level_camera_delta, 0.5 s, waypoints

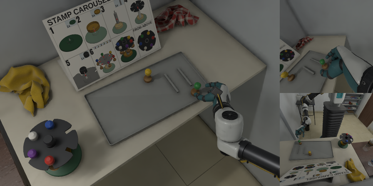R 242 787 492, -51 64 58, 75 0 66, 29, tips 15 17 124, 15 77 125, 6 43 74, -10 40 66, -21 39 59. Base. Camera 885, 1 85 52, 100 -2 0

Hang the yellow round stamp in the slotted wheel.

R520503508500509499501t500500500i500501500m500500500r500500499l500500500 B500500500
